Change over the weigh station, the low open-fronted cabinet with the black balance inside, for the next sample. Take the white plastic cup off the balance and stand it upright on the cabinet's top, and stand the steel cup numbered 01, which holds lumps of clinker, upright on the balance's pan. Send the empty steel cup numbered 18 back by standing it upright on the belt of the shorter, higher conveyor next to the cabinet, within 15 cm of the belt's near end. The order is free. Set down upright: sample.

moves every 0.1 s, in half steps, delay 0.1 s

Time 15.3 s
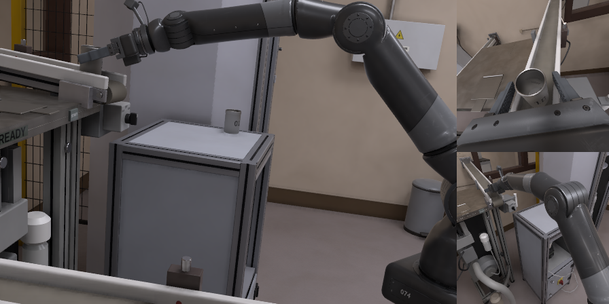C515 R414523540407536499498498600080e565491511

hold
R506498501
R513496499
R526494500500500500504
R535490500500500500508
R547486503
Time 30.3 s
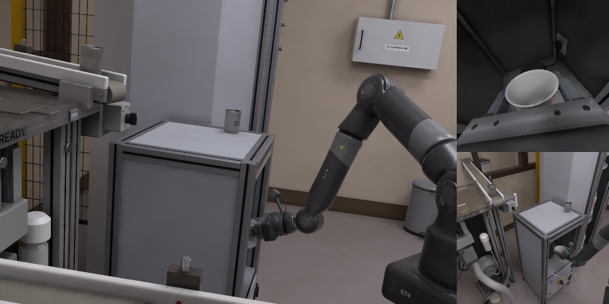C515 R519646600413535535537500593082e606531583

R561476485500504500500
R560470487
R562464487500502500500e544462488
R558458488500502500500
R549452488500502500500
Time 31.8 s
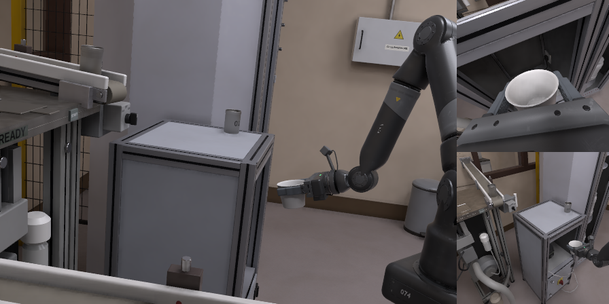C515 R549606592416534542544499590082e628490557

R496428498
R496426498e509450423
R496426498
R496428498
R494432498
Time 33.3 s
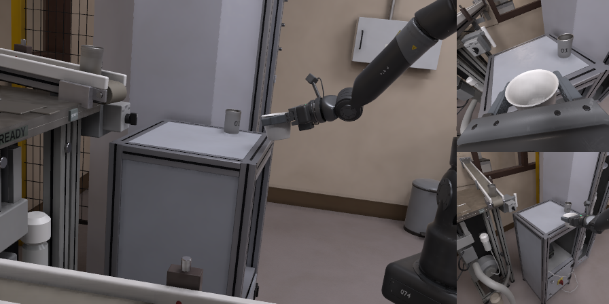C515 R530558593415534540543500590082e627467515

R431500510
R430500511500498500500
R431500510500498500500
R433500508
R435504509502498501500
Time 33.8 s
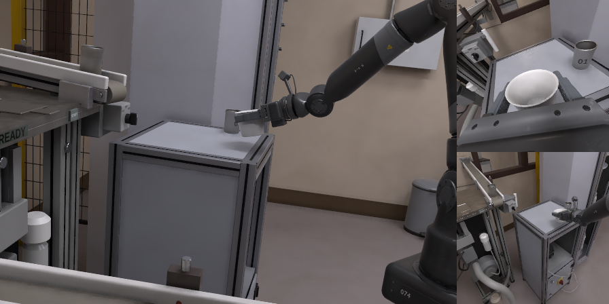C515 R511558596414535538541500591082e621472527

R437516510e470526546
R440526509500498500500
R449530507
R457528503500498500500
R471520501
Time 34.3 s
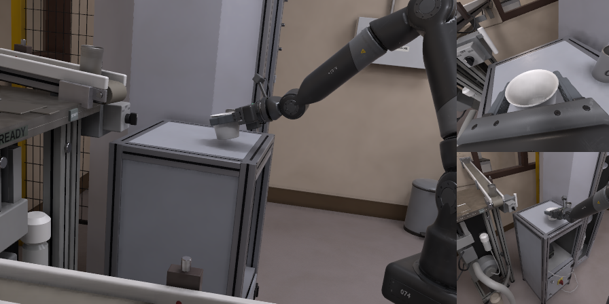C515 R494563599414535537539500592082e611478538

R484512502
R494506499
hold
hold
R502504501501500503500
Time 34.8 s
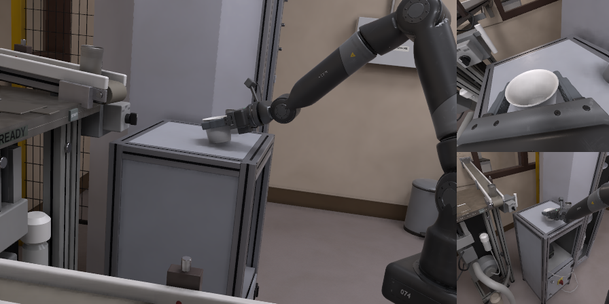C515 R490566599413534536539499592082e608481540

R503502499502500505500
R505502498503500508500
R505502498504500511500
R506502496503500512500
R506502496505500513500
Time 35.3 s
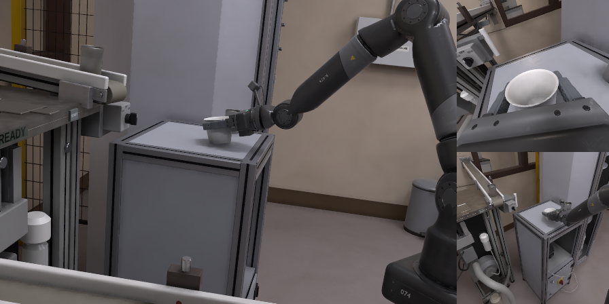C515 R491566598411525538539499592082e607481541

R508502497505500513500
R508502497505500513500
R507502499506500511500
R505502498505500509500
R503502499501500507500
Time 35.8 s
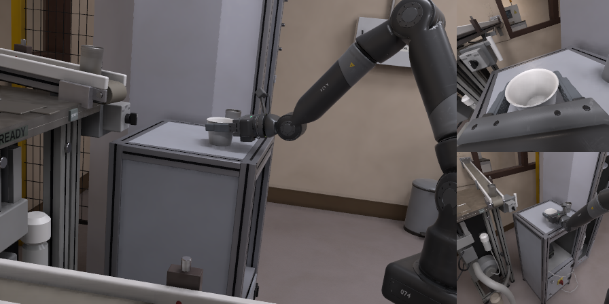C515 R493566598409513539539499592082e606483544

R503500499502500505500
hold
hold
R501502498498498499528
hold
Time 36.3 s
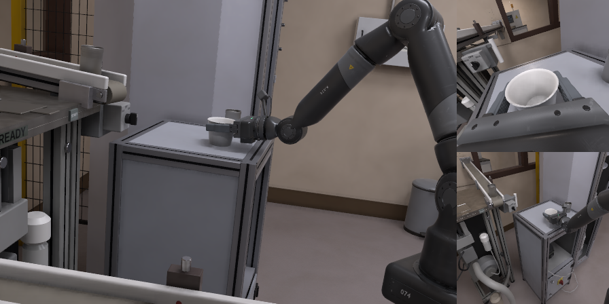C515 R493566597408511539539499592082e606484544

R501502498500500500500
hold
hold
hold
hold
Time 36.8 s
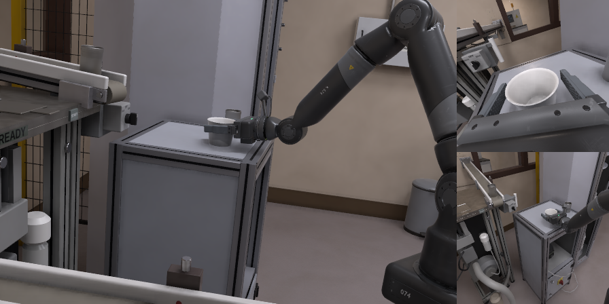C515 R493566597408511539539499592110e606484545

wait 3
R505498498
R511496496502500501500
R521496492
R533496488
R544494484
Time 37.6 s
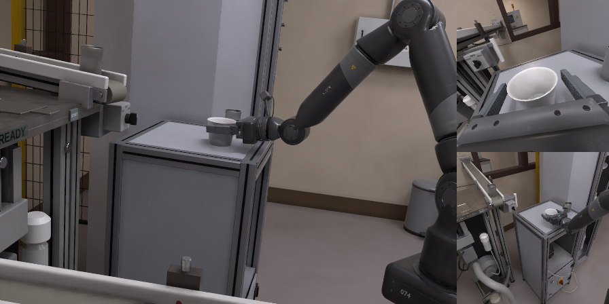C515 R495566596408510539539499592110e607483543

R550492480e530478476
R556490476499500497500
R559490475498500495500
R551488478498500495500
R541490485498500495500
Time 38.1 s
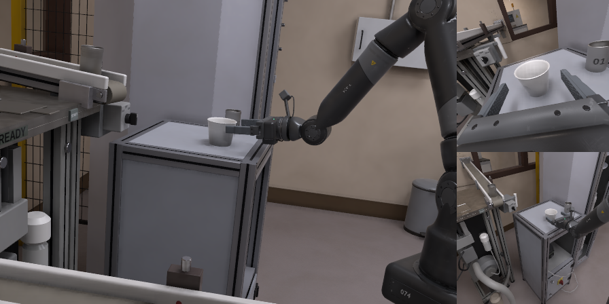C515 R509564590409512539539498592110e614476535

R534490502497500497500
R527492518497500497500
R525492539498500495500
R525494554498500495500e520504513
R524494565497500497500
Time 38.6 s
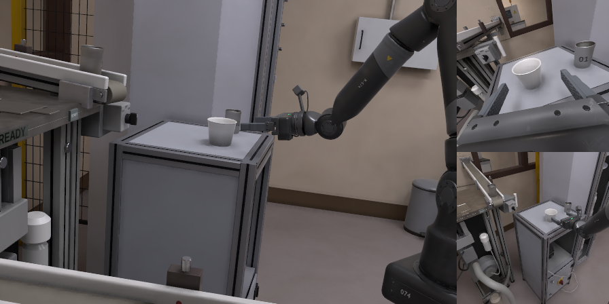C515 R518561593409517538539499592110e619473529

R523496569497502497500
R518496564498500495500
R514498558498500495500
R510496559
R506498557499502497500
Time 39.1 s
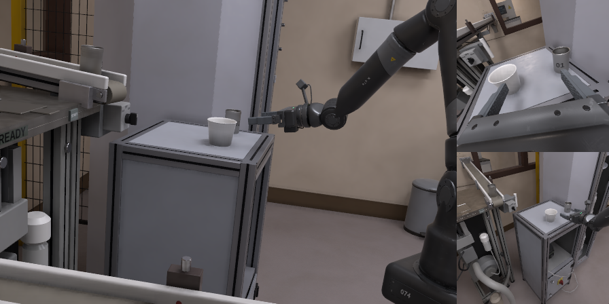C515 R524560610410522538539499592110e623475535

R505500559498500495500e511516531
R503498558498500495500
R502500557
R493500551499500497500
R489502545
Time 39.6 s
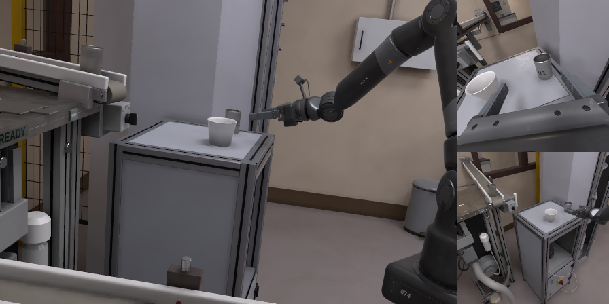C515 R525560627411525538539500592110e624481545

R485502535499500497500
R487500525
R491500516498502499500
hold
R499500502
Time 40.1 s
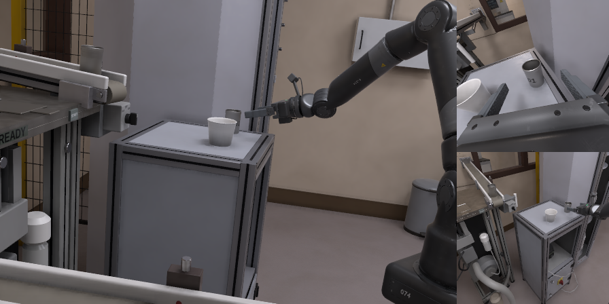C515 R522561635412527538539500592110e623484549

hold
hold
R496500500500500500493
R492504503500500500486
R484508506
R477512508500500500479e494516519
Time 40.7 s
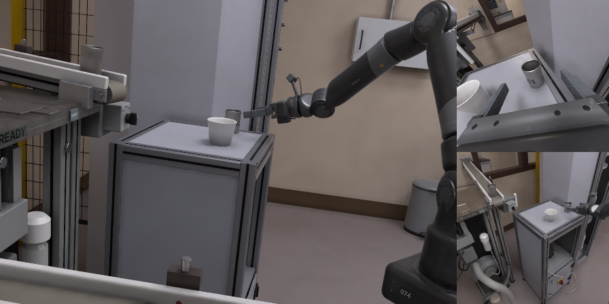C515 R521561635412527538540500592110e623484550

R467516510
R466518514500500500486
R463520515
R462518517502500501494
R461516516
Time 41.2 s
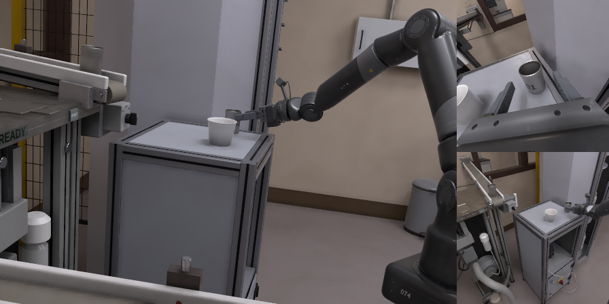C515 R513566638412528538539500592081e619489556

R461512514500500500500
R466510514
R473510512
R481504509
R489502506
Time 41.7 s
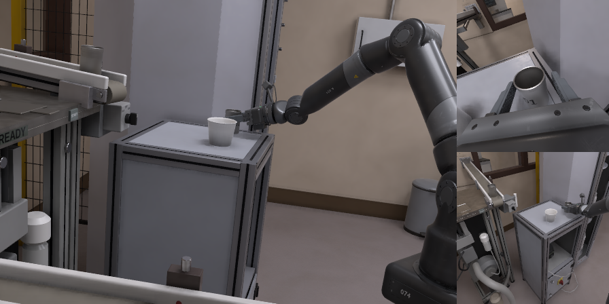C515 R503569642412527538539500592075e613495561

R495500502
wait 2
R500500500500500500460
R500500500500500500460
R500500500500500500460
hold
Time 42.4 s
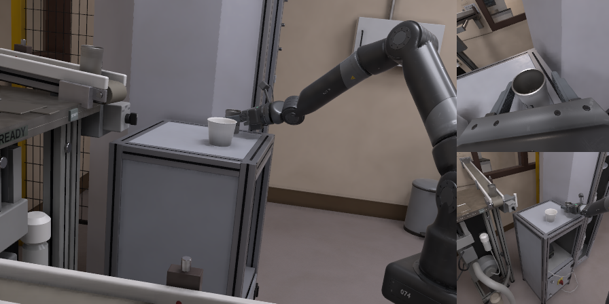C515 R501569643412527538539500592071e612496562

R501500498500500500460
R501500498500500500460
R500498500500500500460
R500498500500500500490
R500498500500500500490
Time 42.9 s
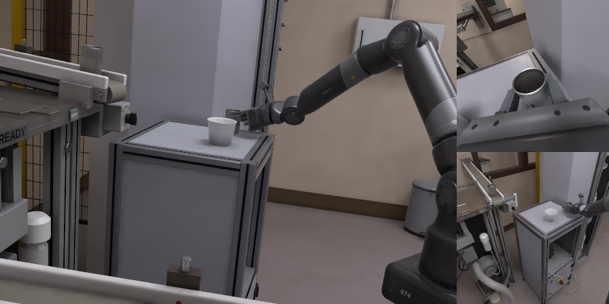C515 R502570643412527538539500592051e612496562

R500498500500500500490
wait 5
R500492500
R501482498
R505470498
R511462496e517482486
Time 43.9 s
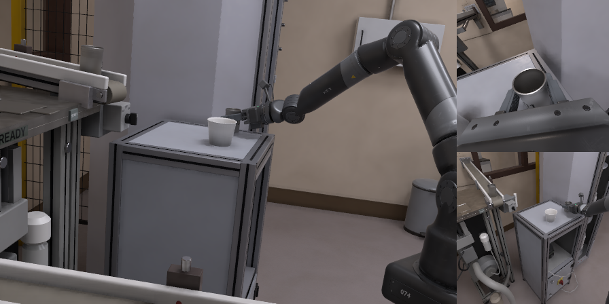C515 R502568643412527538539500592051e612496561

R519466491
R532474487
R545482482
R556486476
R560490471
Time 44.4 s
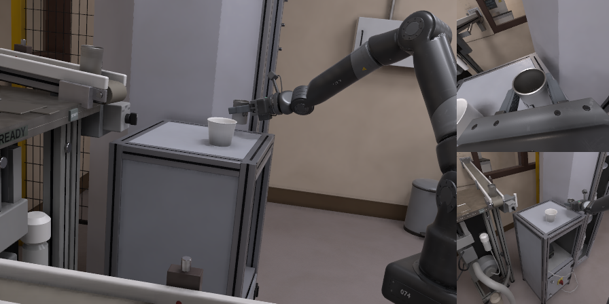C515 R508560640412527538539500592051e617489556

R561494469
R558498471e530474470
R556500470
R555500469
R554502466
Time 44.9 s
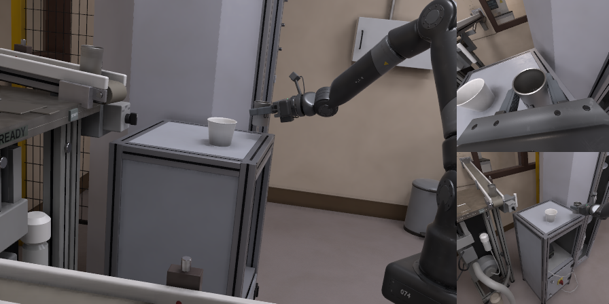C515 R525559632412527538540500592051e625481546

R551504467
R547506466
R545510467
R540514467e516488478
R540524467500502500500
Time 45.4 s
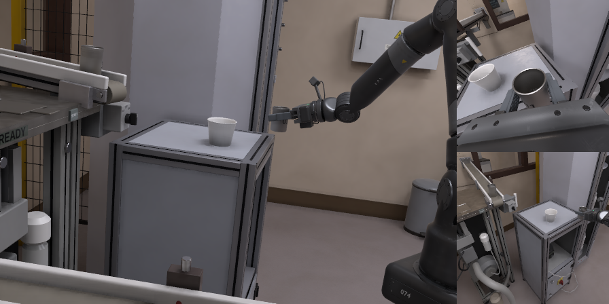C515 R538561623412527538539500592051e629476538

R538536466
R534546467
R526550470
R514550471
R507552475500502500500e503516528
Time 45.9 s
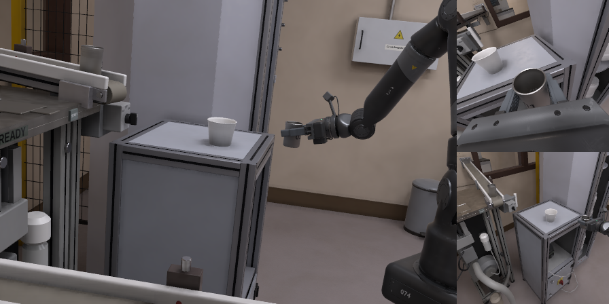C515 R548573613412527539540500591051e631477539

R501552477
R500554480
R498556480
R499558482
R497558481e497534547
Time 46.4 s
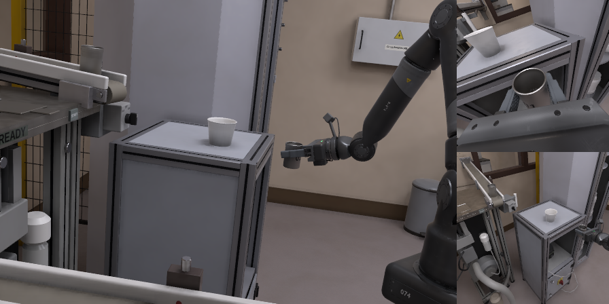C515 R548586608412527540541500591051e631482547

R499558482
R500558485
R497558486
R496558485
R496558485500498500500e493548547
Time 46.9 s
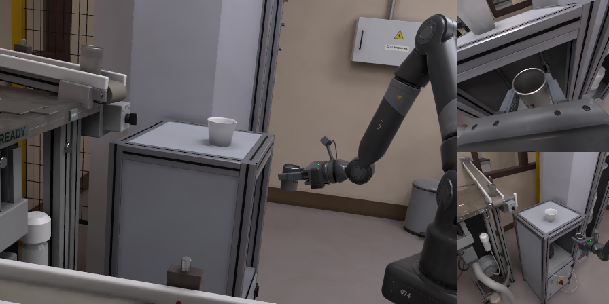C515 R548602603412527540541500591051e629492560

R494562489
R491562490
R488560488
R485558489498498499500e487554540
R483556493
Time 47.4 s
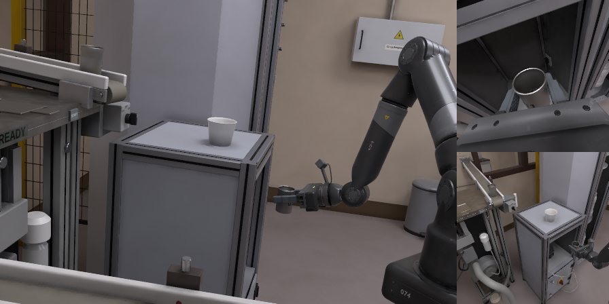C515 R545619600412527539540500591051e625506572

R485552496
R478546495
R473544497501498498500
R463542500e473548521
R455540503
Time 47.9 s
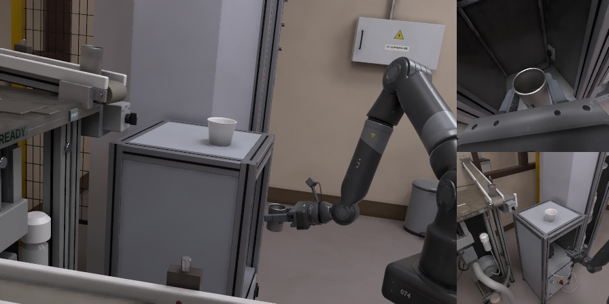C515 R540633599412528538539500592051e619520580

R448536504
R445532507500498500500
R444526509
R447522508500498500500
R446518509
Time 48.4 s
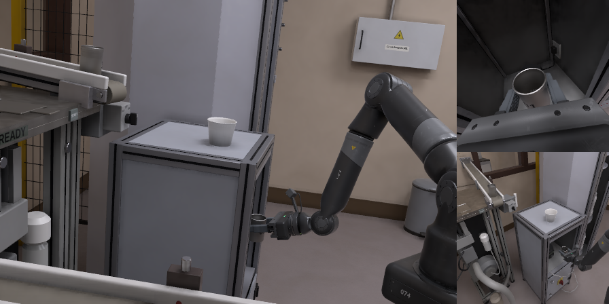C515 R526643600411528536538500593051e610531584

R443516511500498500500e472528503
R444514513
R444512513500498500500
R442510512500498500500
R442510514500498500500
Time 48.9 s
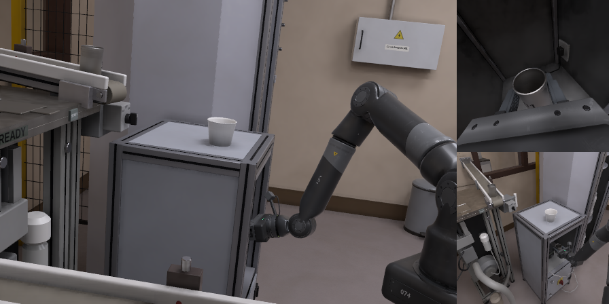C515 R509648604410527534536500593051e599539584

R444508515500498500500
R444510513
R444510515
R443508517e474526495
R443508517
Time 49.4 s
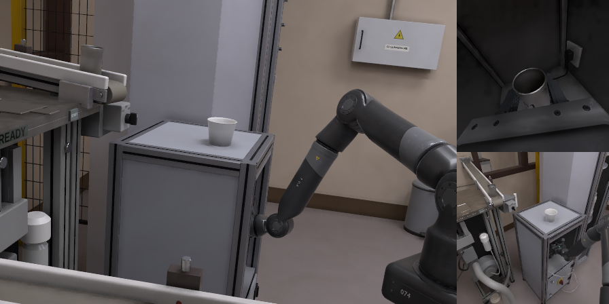C515 R493651608410527533535500594051e591546582

R446508518
R452508514
R461504514
R472502510
R482500506
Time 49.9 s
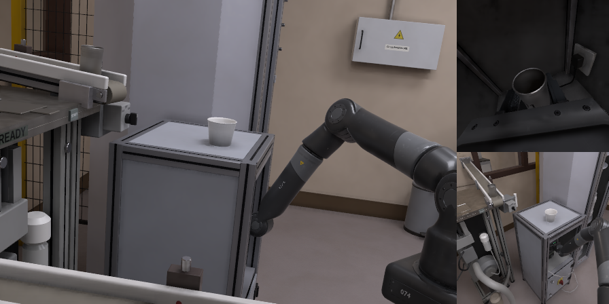C515 R481653612410527533535500594051e585551581

hold
hold
hold
R502500501
R502502501
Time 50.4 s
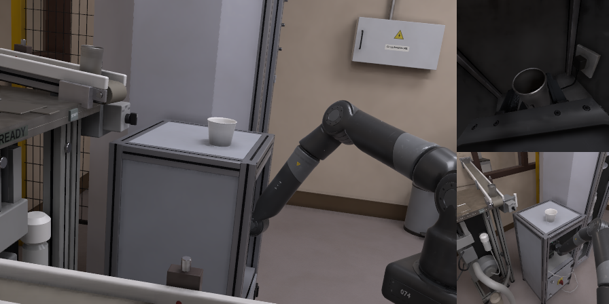C515 R478653613410527533535500594051e584552580

R501506498
R501508498
R501510498
R503510497
R502510496
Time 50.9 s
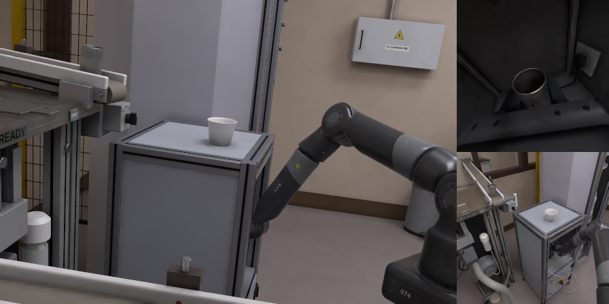C515 R479656613410527534535500594051e583554581

R501510498
R501510498
R500508500
R500504500
R500502500
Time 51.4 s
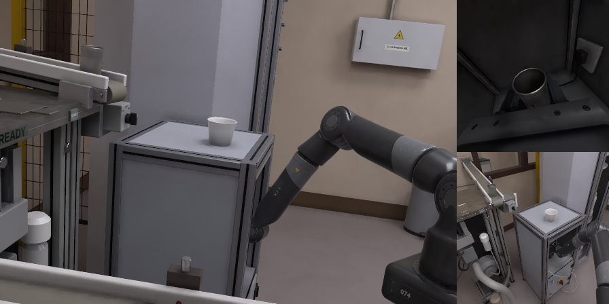C515 R479659612410527534535500594051e583556581

R500502500
R500502500
R500502500
R500502500
R500498500
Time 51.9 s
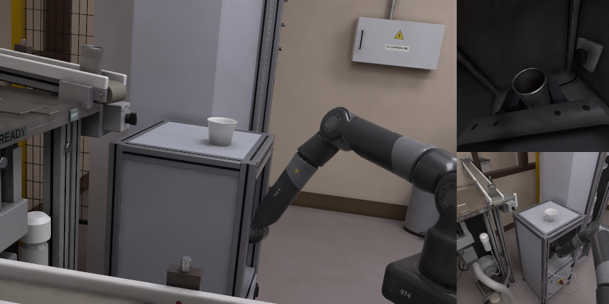C515 R479659612410527533535500594051e583557581

hold
hold
hold
hold
hold
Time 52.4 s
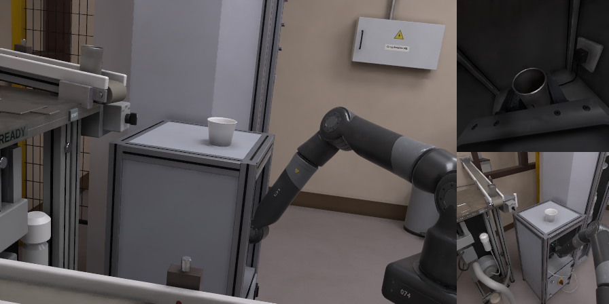C515 R479659612410527533535500594051e583557581

R500500500
R500502500500500500534
hold
hold
hold
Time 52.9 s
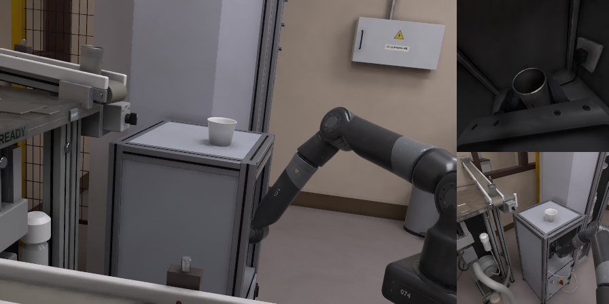C515 R479659612410527534535500594057e583557581

hold
hold
hold
hold
R503498499
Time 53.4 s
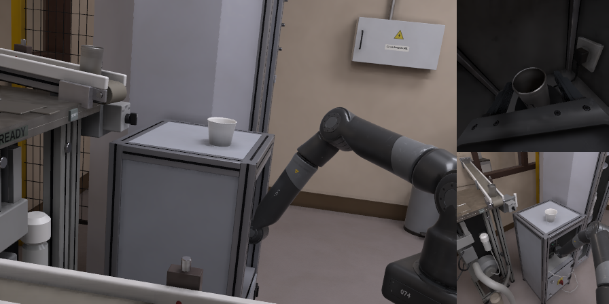C515 R479659612410527533535500594085e583557581

R505498498
R512496497500500500504
R524494491
R537490485500500500508
R548486484
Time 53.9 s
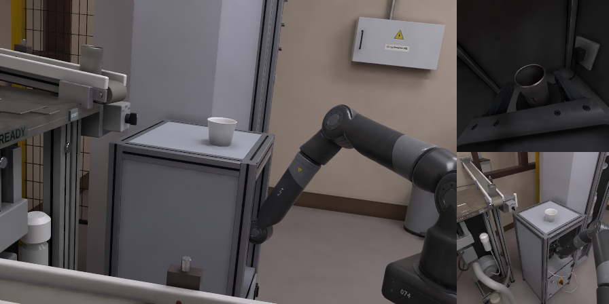C515 R484658610410528533535500594086e585554581

R555484482500500500512
R556482481
R558480481500500500505
R555478482e535470509
R556480485500500500505
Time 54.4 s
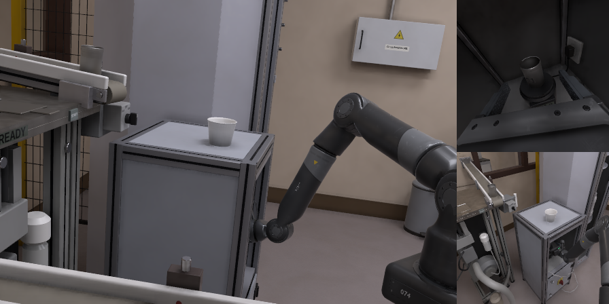C515 R498654605410528534535500594103e591546583

R556480487
R558482488
R559482488
R561486489
R559484488500502500500
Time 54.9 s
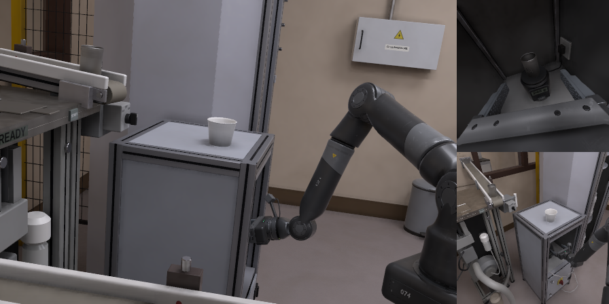C515 R516648602410528534535500594108e602537584

R560484487e540480504
R559480488
R557480489500502500500
R555478489
R557476489499502502500
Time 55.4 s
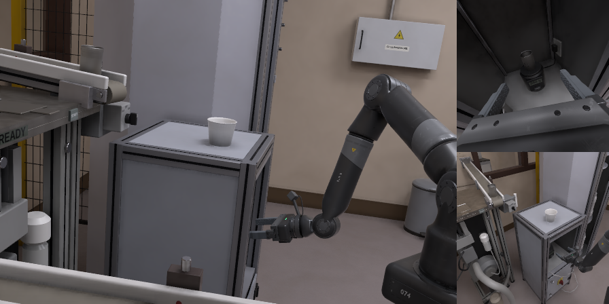C515 R530644598411528536537499593108e610532584

R558472492499502502500
R555472493500502500500
R548474494500502500500
R539478495500502500500e531480494
R526486496
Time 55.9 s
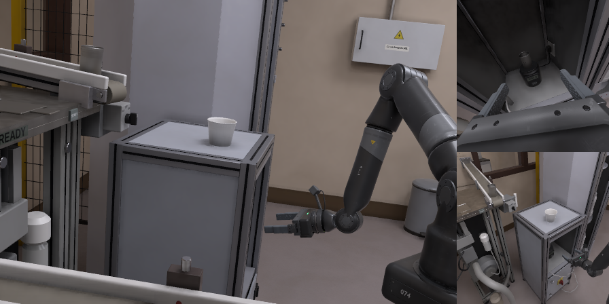C515 R544637596411528537539500592108e619523582

R516492498
R507496499
hold
hold
hold
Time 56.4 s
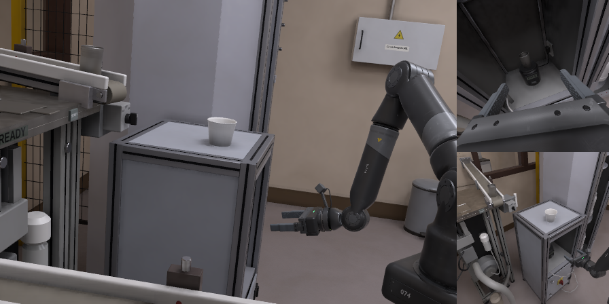C515 R548635596412528537539500592108e623521581

hold
hold
hold
hold
hold
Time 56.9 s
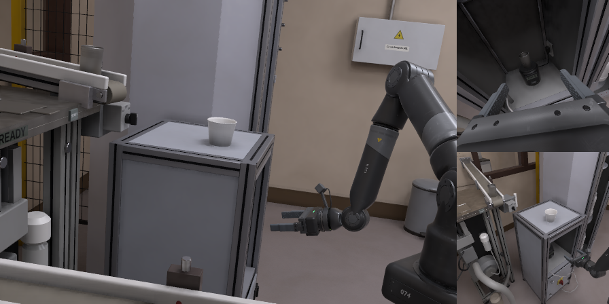C515 R547635596412528538539500592108e623521581

done
